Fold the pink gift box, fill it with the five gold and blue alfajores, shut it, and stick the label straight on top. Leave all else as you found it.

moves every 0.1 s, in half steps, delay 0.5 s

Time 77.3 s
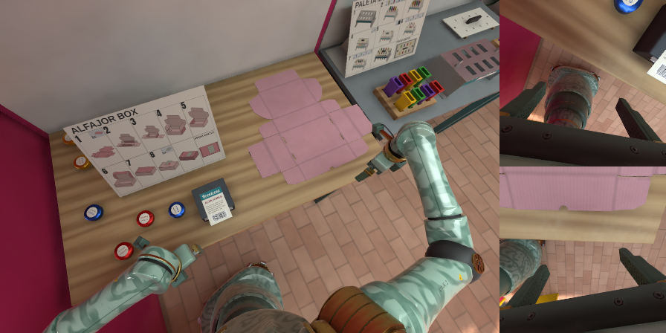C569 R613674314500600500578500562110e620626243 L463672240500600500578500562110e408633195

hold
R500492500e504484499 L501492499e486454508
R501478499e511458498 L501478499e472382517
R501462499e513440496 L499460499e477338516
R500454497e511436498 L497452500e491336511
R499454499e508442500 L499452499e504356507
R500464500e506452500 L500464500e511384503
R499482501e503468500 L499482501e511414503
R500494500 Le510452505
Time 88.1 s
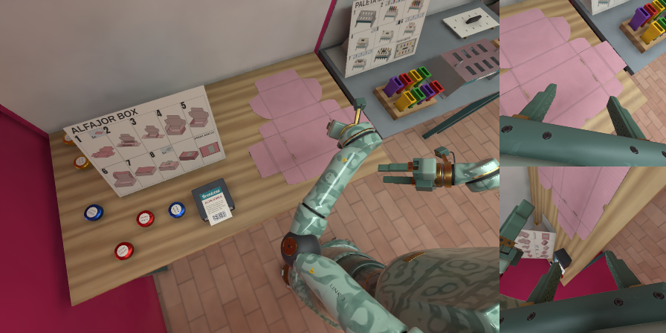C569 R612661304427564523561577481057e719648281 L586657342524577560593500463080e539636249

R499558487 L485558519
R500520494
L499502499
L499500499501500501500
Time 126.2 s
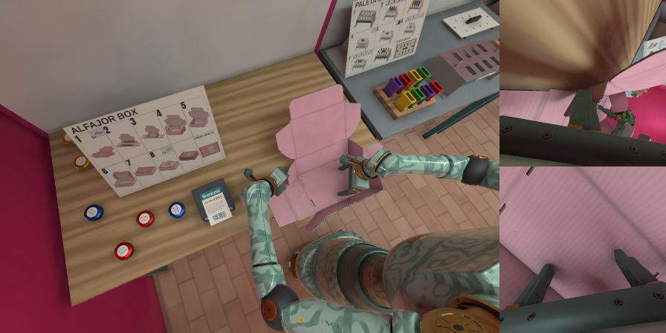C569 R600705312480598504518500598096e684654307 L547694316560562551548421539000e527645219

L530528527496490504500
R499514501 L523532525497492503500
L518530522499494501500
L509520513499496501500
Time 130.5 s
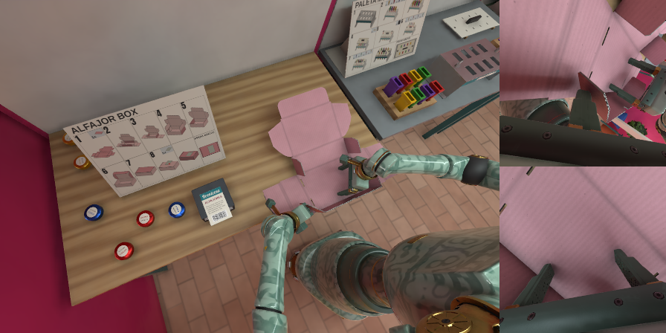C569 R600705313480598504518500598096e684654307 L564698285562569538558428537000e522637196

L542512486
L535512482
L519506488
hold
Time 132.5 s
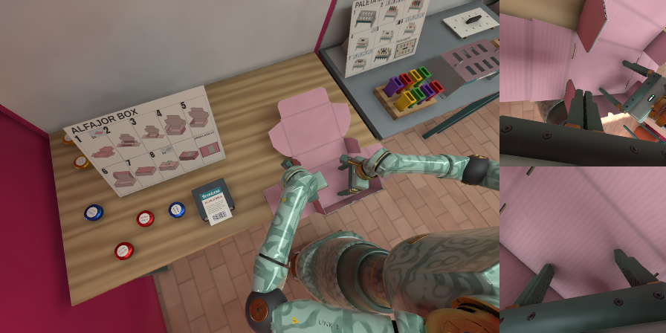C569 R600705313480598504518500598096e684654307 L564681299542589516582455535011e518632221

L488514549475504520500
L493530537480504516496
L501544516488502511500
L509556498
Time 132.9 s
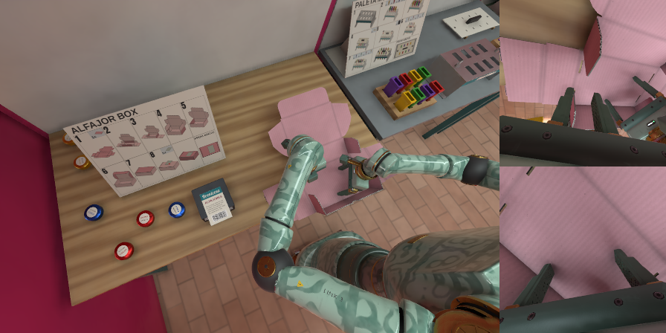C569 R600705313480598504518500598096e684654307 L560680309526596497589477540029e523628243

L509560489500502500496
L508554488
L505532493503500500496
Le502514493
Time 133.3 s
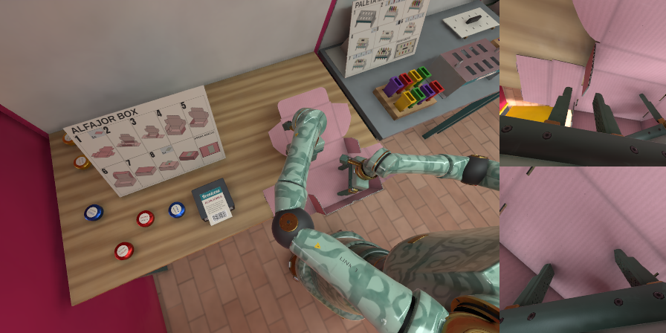C569 R600705313480598504518500598096e684654307 L557682320512597478592497540034e534624262

L500500500500500500500
L501500501500500500496
L499500501500500500500
L500502500500500500496
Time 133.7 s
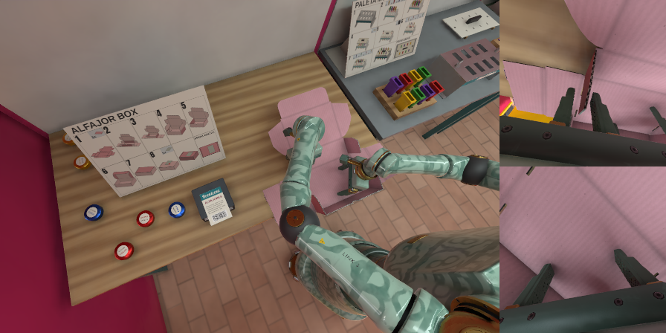C569 R600705313480598504518500598096e684654307 L559694318511596476592500539026e538629262

hold
L500500500500500500496
hold
L499500501500500500497
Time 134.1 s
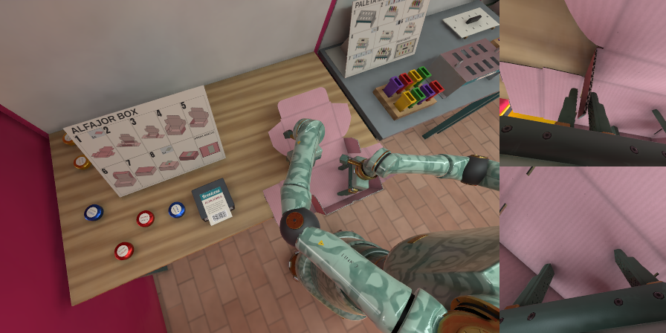C569 R600705313480598504518500598096e684654307 L559695318510597477592500539018e538631261

hold
L499500501499500499497
hold
L497500500500500500500
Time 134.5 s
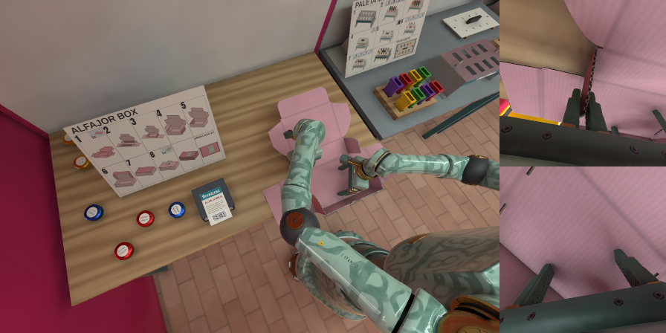C569 R600705313480598504518500598096e684654307 L560695318510597477592500539010e538631261

L499500499500500500506
hold
hold
L499500501
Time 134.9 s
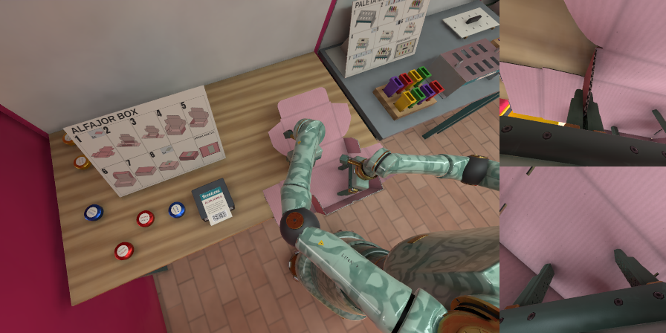C569 R600705313480598504518500598096e684654307 L559695318510597476592500539003e538631261

hold
hold
L502502493
L503504486501500501500
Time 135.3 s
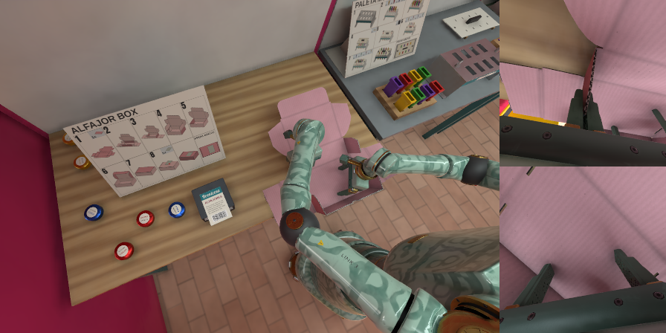C569 R600705313480598504518500598096e684654307 L559695318511597477592499539003e538631261

L505506482501500501500
R500508500500502500469 L506508480504500502500
R503474503500510500500 L505510485506500503500
R508436506497518500460 L503510489507500505500
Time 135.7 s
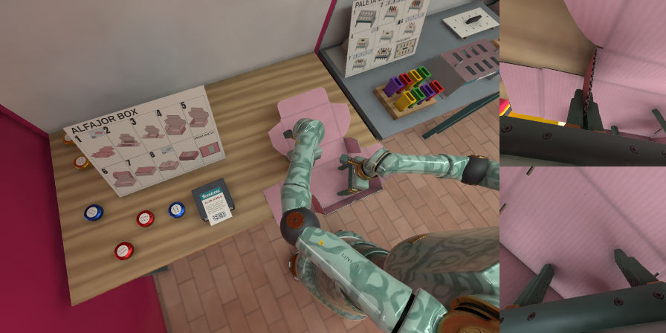C569 R600705313480598504518500598096e684654307 L559695318511597476592500539003e538631261

R517424506492524497479 L503510492507500505500
R528438504486528494473 L503510492508500503500
R532452503480530494500 L502510490508500503500
R534460501479530492484 L502510493508500503500
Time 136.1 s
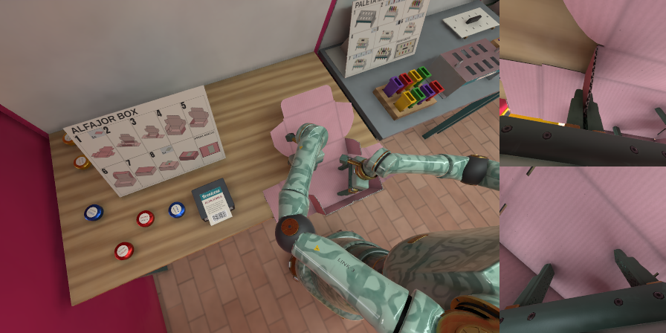C569 R600705313481598504518500598078e684654307 L560695315509598481592499539003e536632258

R534464499479528492500 L502510493507500505500
R535466497479528495488 L502512493507500505500
R536470492479530498500 L502512493508500503500
R533476486479530501500 L502512493508500503500
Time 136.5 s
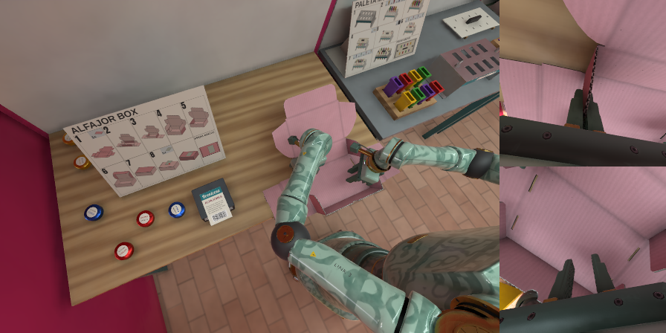C569 R605691314483599500536506593028e685651311 L561696314506599489592499539003e533633254

R531486477481528506500e550512492 L502512493510500505500
R532494470484528512500e559526475 L503510494508500503500
R532500467485528516500 L502510496507500505500
R531502469487528518500 L502510496507500505500
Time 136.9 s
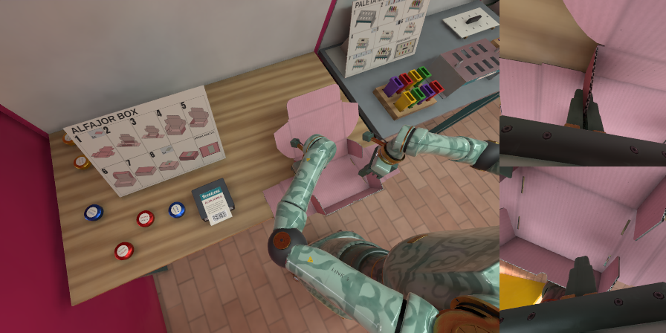C569 R612684313486598489555518582000e690647316 L561696314502600496592499539003e531634251

R532500467487528518500 L502512496510500505500
R531498466488528517500 L500512494508500503500
R530500467488528517500 L500512494508500503500
R527502470487528518500 L502512496508500503500
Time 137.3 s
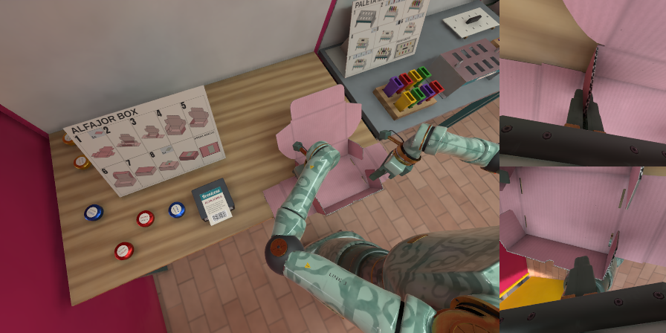C569 R619681308476595480569531565000e700648314 L561697313499600504592499539003e530635247

R522508471488526519500 L502512496508500503500
R515520475489526518500 L502512496508500503500
R501550483489526521500e540528408 L499512496508500503500
R487570495492524521500e522530406 L499512496508500503500
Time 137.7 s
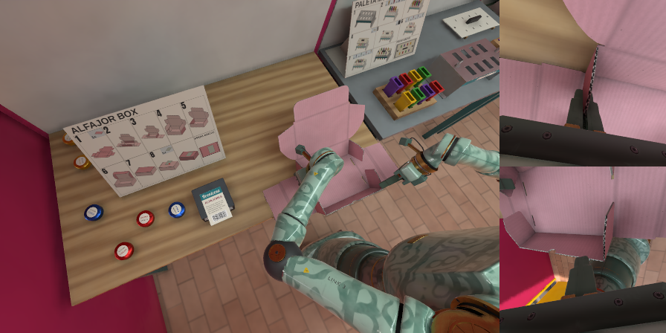C569 R626681300459589479576546546000e715653306 L562698312496599512592499539003e529636244

R481552515497516514500 L499512496507498505500
R480516532 L500512497507498505500
R485500533 L500512497508500503500
R489500524 L500512497510500505500
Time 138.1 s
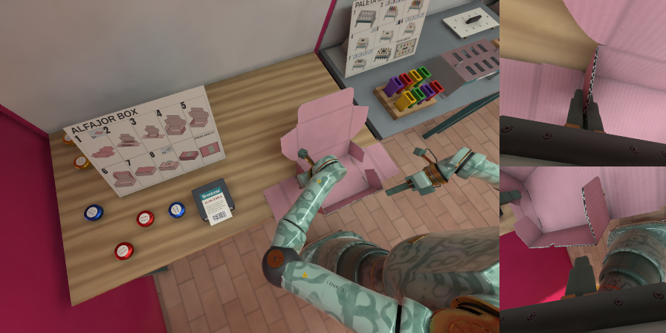C569 R630684295443580481576560526000e729657292 L562698312492598520592499539003e528638240

R494500517 L502514496514500506500
R497500511 L502514496517500509500
R498500507 L502514496518500508500
L502514496518500508500
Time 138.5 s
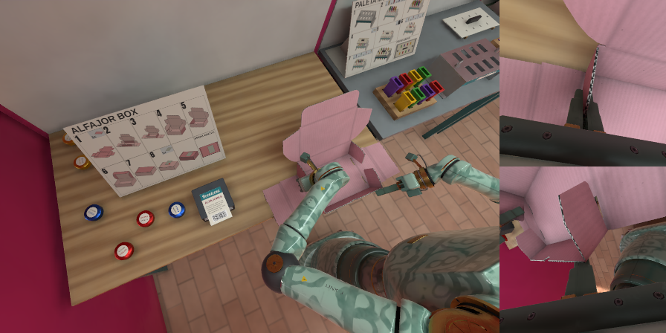C569 R626692298435574485572567517000e730661281 L562699311489596527592499539003e528639238

L502512493515500508500
L502512493514500506500
L502510496510500505500
L502510496506500503500
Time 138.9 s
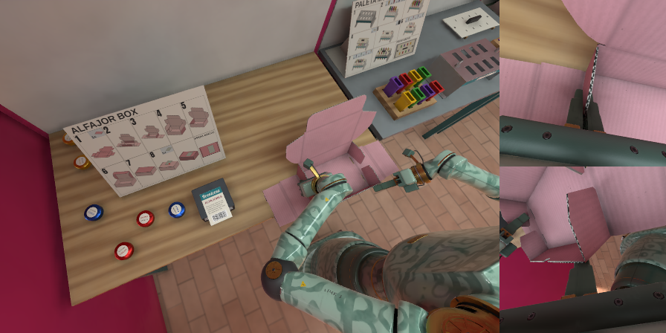C569 R625692302435574485572567517000e728661284 L562701311484591539592500539003e528641233

hold
hold
R535512497498500507514 L500510497504500502500
R571524500499500514521 L500512497506500503500
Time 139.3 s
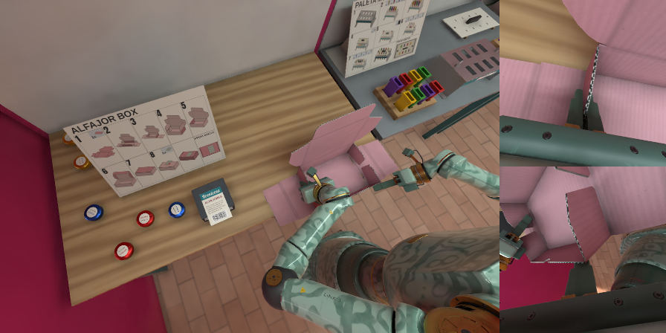C569 R625692302435574485573567517000e728661284 L563702310479584550592499539003e528644228

R586536513501500518500e584464458
R578546529501498518515e562466467
R573552538502498517500e545472478
R572550542502498517514e530480483
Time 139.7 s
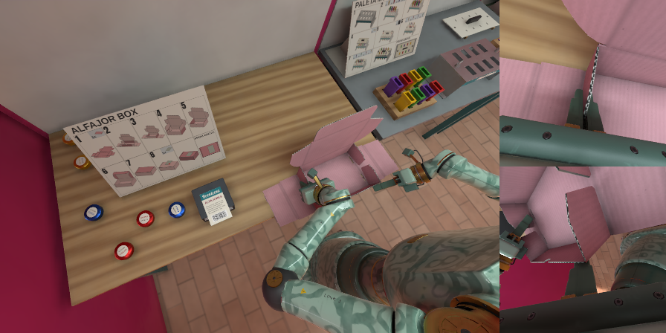C569 R626692302434574485572567517000e728661284 L563702310479583551592499539003e528645228

R575548540502498517500e518490484
R573546538504498519515
R572548537504498519500
R565548538505500517500
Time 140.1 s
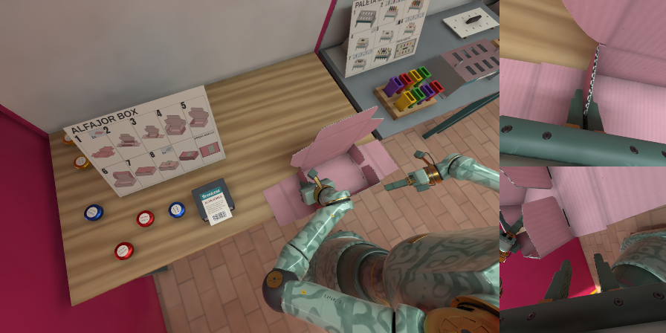C569 R643701306426565484563576518036e744654277 L563702310478583552592499539003e528645227

R529540546508508512500
R492528551510514507500
R477506546508514503500
R480484535507512502504
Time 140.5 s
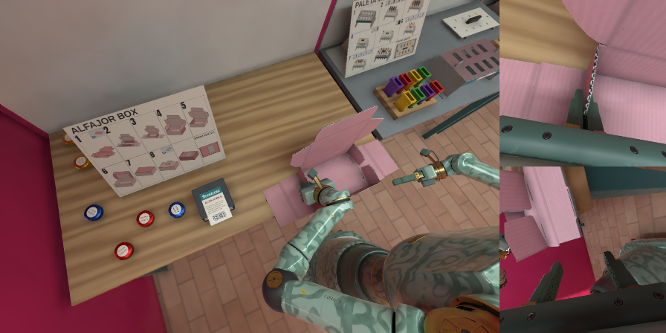C569 R659711314418555484552583520065e748651273 L563702310478583552592499539003e528645227

R488462519
R491448502500502500497
R485434495497496500500 L504512499
R478428493496492498500
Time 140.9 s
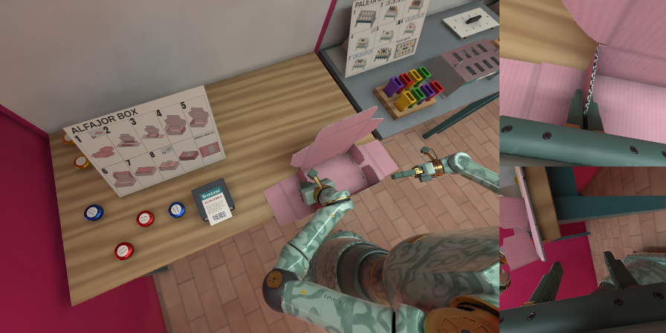C569 R664719324412548492545587521065e743656272 L563702310478583552592500539003e528645227

R469428499494490497500
R462430503494488497500
R453438511495486494500
R444448519495486491500
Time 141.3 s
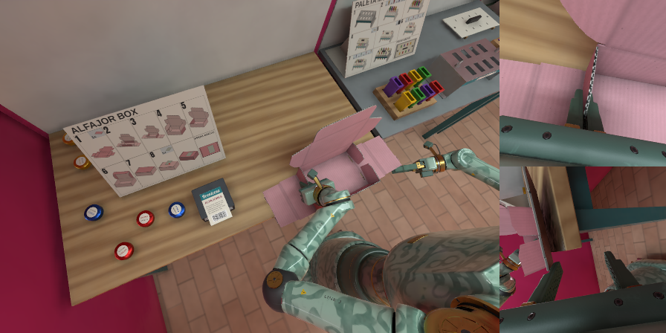C569 R661710327412548496546586521066e744655273 L562702310478583552592500540003e528645227

R435454521495486491500
R431458517493486490500
R431464514495488488500
R433472513498488489500
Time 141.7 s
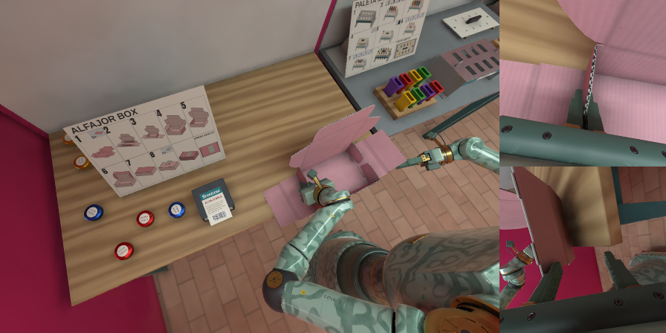C569 R654695327414550487547586522066e749649280 L562703310478583552592500540003e528645227

R437482509500492489500
R445488505500494489500
R466494504
hold
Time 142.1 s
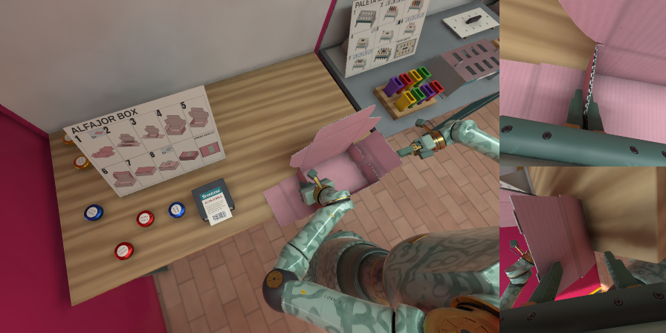C569 R641686331420555477551583523066e741648294 L562703310478583552592500540003e528645227

R500500500
hold
hold
hold
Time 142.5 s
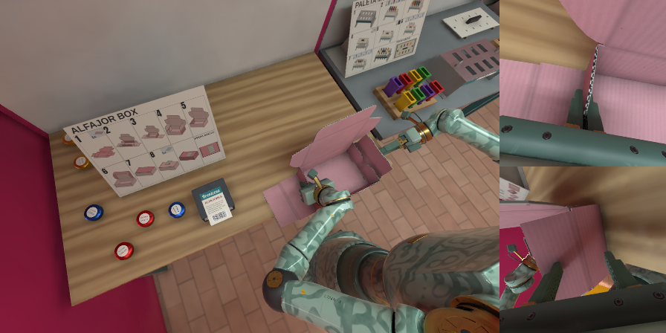C569 R628682332427562472556579526066e729648305 L562702310478583552592500539003e528645227

R481498491509502489500e487504504
R462498483518506481500
R455502481522508480500
R461510481524510478500
R468514486525510477500
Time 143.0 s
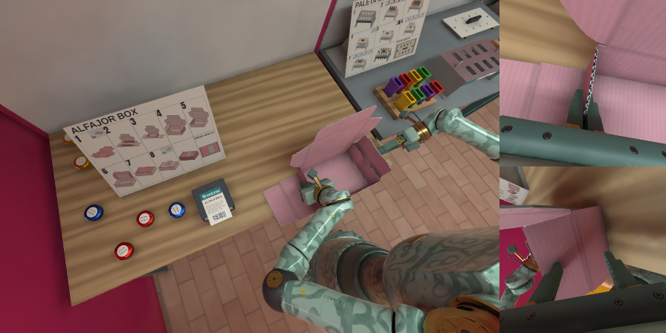C569 R628682332427562472556579526066e728648306 L562702310478583552592500539003e528645227

R474516489526510478500
R476518492525510480500
R480522494525508480500
R487522495526506478500
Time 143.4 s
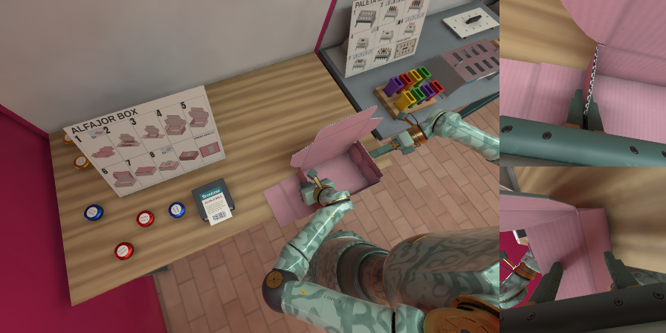C569 R622682330433572481565569532066e724649308 L563702310479582553592499539003e528645227

R492522497528506477497
R496520498526506476500
R500520500525504477494
R501526501525502477500 L501512499
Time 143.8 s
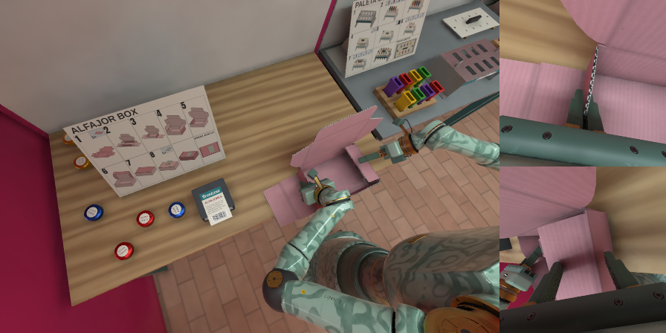C569 R616686327445583500577551537066e716650309 L563702310478583552592500539003e528645227

R501530501525502477492
R504534504524502478500
R503538503521500478489
R507538505516500479500
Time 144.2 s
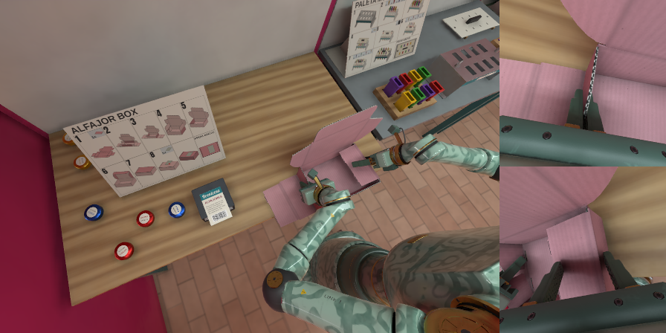C569 R614689327459589520586530542063e708653309 L563702310478583552592500539003e528645227

R507536502509498483490
R510524502503498492485
R507514499497500503490
R508504500494500508490
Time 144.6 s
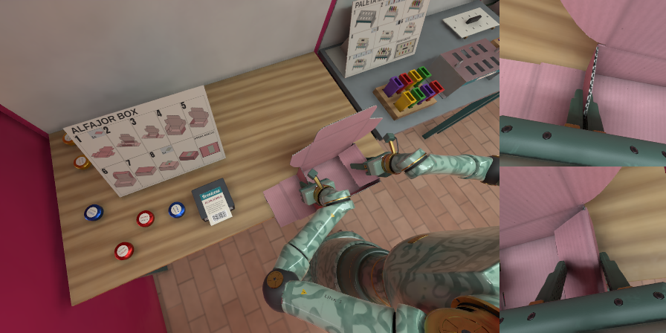C569 R615694328475589538590507543052e701655307 L563702310478583552592500539003e528645227

R511498503494500508490
R510496505497500503490
R507494505500500500490
R503496503499500499491
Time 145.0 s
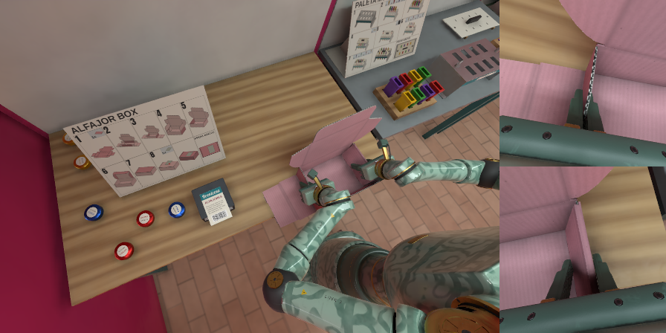C569 R617699329484587547590493543031e698657305 L562702310478583552592500540003e528645227

R501496501499500499493
R499496499500500500494
R499498499500500500495
R499498499500500500495
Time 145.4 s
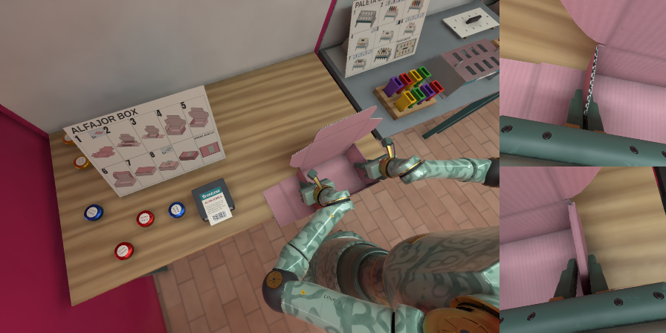C569 R619698329479587544590500544018e703656306 L562702310478583552592499539003e528645227

R497498500500498500495
hold
hold
R499500499500500503507
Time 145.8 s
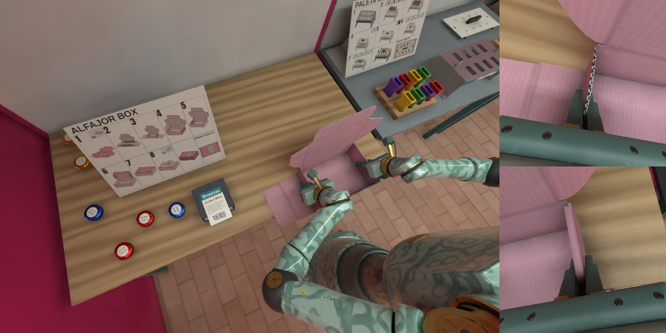C569 R619698330480588544590499543010e703656306 L562702310478582552592499539003e528645227

R499502499
R499510499
R499518499
R499524499
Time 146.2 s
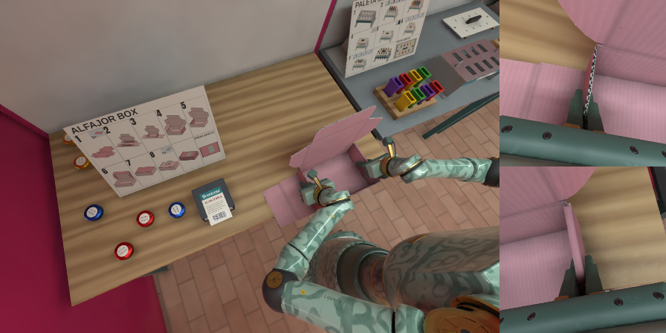C569 R619698330480588544590498543009e702656306 L562702310478582552592499539003e528645227

R500530497
R500530497
R499530496
R497526497
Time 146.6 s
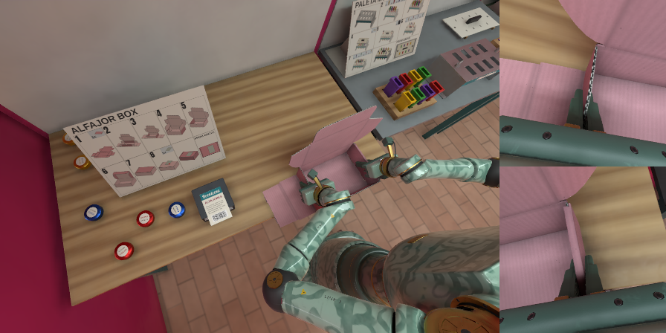C569 R620699330480588544590499543009e703656305 L562702310478582552592500540003e529645227

R497526497e500498503
R497528497
R497530497500498500507
R496532498
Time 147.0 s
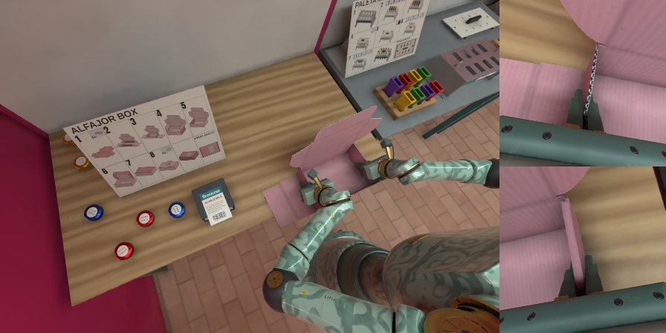C569 R620702330479587545590500543009e703656305 L562703310478582552592500540003e529645227

R496532498
hold
hold
R496532498503498503508
